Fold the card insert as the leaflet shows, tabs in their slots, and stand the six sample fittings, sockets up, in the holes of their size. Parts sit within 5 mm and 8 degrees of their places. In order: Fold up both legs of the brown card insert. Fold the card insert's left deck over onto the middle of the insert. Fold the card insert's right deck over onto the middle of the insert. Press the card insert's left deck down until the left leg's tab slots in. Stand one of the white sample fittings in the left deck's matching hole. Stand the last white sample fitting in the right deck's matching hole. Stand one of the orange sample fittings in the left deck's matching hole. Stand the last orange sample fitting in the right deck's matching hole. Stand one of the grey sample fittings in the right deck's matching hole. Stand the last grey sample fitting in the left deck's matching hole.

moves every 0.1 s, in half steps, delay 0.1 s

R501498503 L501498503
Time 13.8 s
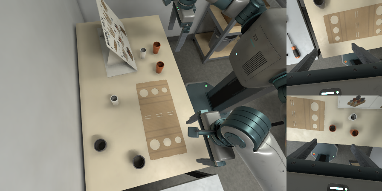C567 R549629378500600500485500599128e553595456 L560636260500600500485500599128e618605210

R502494501 L502492501
R502480501e498484499 L502480501e497484503
R504462501e498466499 L501462503e497464501
R504444501e498450499 L503444503e497448503
R503434503e499442497 L503434503e494442504
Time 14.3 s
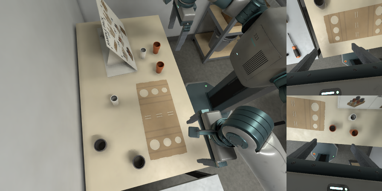C567 R549626378500600500485500599128e553592456 L560633260500600500485500599128e618603211

R501430503e499440497 L504430501e494440504
R501432503e499440497 L501432503e494440504
R502440501e498444499 L501438503e497442503
R502452501e497452501 L501450503e498448499
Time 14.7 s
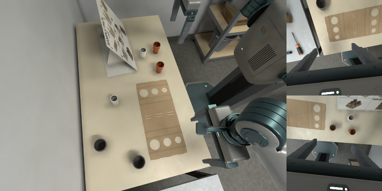C567 R549615378500600500485500599128e553582455 L560622260500600500485500599128e618592211

R501470503e497468501 L504468501e500464500
hold
hold
hold
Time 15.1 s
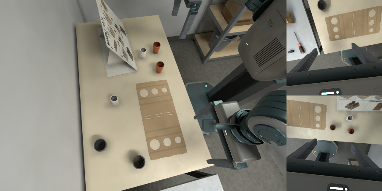C567 R549609378500600500485500599128e553575456 L561616260500600500485500599128e619585210

L501496503
R504496501
hold
R501506498500500500460e500500500 L499504502500500500460
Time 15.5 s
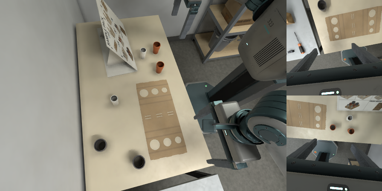C567 R549609378500600500485500599128e553575456 L561616260500600500485500599128e618585210

R494528487500500500460e502494501 L496524499500500500460e505500498
R486556475500500500460e503486499 L491550496500500500460e513500494
R480582459500498500470e502480490 L486574492500498500466e517500490
R475600449e492498477 L483590489e517514490
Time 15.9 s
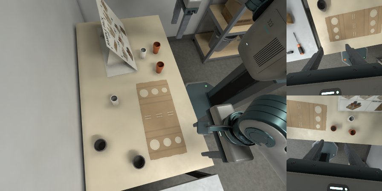C567 R547615376500600500485500599063e553574456 L559621260501600500485500599068e619585210

R470612445e482528465 L481602488499498502500e510530491
R467618443497498501500e475554455 L479608487499498502500e507542494
R464620445 L478610489
R464620445 L479610487499498502500
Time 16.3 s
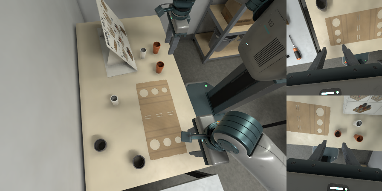C567 R541636365501600500483500599058e550579448 L555641257501600500483500599058e622591208

R467618443499498502500 L479610487
R469618442 L480612485499498502500
R472620441499496502500 L481612488
R472620446 L483610489500498500500
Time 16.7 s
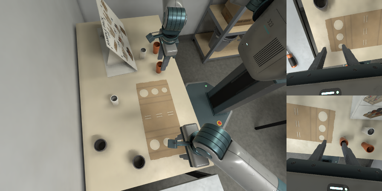C567 R536654356501600501483500598058e547588441 L552658255500600500483500598058e622597208

R477620454 L488604493
R482612465 L491592496
R489596478 L496574499
R495574491 L500556500
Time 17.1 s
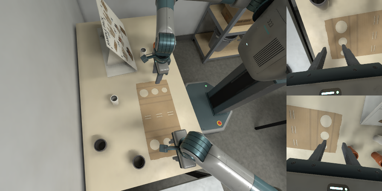C567 R532674348501600501482500598058e545600432 L549675253501600500482500598058e621605208

R501544498 L502532501
hold
hold
hold
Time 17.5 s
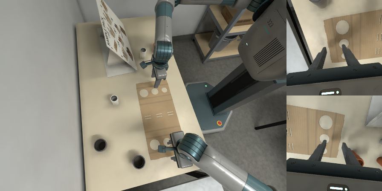C567 R531681347500600500482500598058e546606431 L549681253500600500482500598058e621608209

R501498503
hold
L503496503
R502496505 L502494505
hold
L503496503
hold
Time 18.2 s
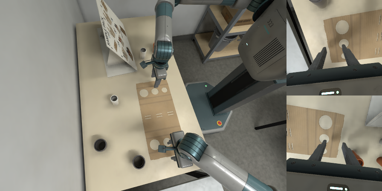C567 R531681348500600500482500598058e546606431 L549681253500600500482500598058e621608209

hold
hold
R499514502 L502514501497498501500
R497532501502498501500e500510489 L502530501
R498546499e500522483 L502544501
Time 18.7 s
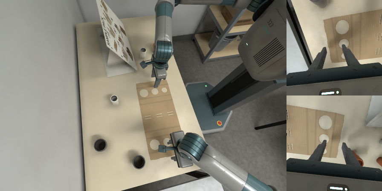C567 R531683348500600500481500598058e546607431 L550683253500600499481501598058e621609209

R498548499 L501546498497500501500
R500542500502500501500 L503540499
R501534503 L504532501
R501520503
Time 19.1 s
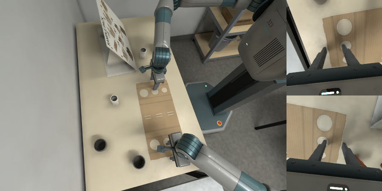C567 R531690347500600502481498598058e546610430 L549690253500600498481502598058e621612209

L504508501
hold
hold
R502504505 L503504499
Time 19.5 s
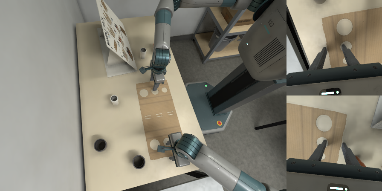C567 R531691347500600501481499598058e546611429 L550691253499600498481502598058e621613209

R501502507502500501497 L503502497499500497497
R501502509 L502502494
R500500511 L503500493498500499500
R499498513500500500500 L503498493
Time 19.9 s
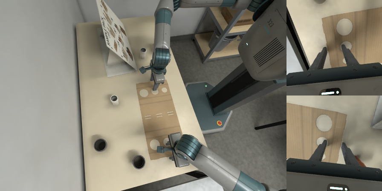C567 R531691348500600501481499598056e546611430 L550691253500600499481501598056e621613209

R500496511498500499500 L505496493500498500500
R500492511494502500500 L505492493506498502500
R500488511490502498503 L505488493510500502500
R500488511486500497497 L505486493514500503500
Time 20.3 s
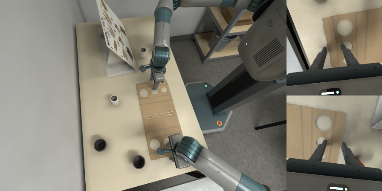C567 R531691348500600498481502598058e546611432 L550691252499600502481498598056e623613209

R500488511484500496497 L502486494516500504500
R499490513482500497500 L503488493518500503500
R497490512482500497500 L503488493518498503500
R499490508482500497500 L502488494517498505500
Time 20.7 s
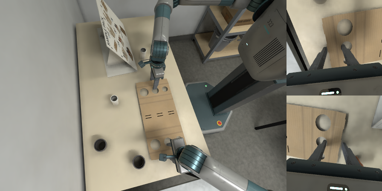C567 R531689348502599487481513597059e547612439 L550689252497599513482487597056e627612207

R500490506484500498500 L502488494516498504500
R501492507488502497500 L501492496510500502500
R500494506 L501492496
R500496504 L501494498
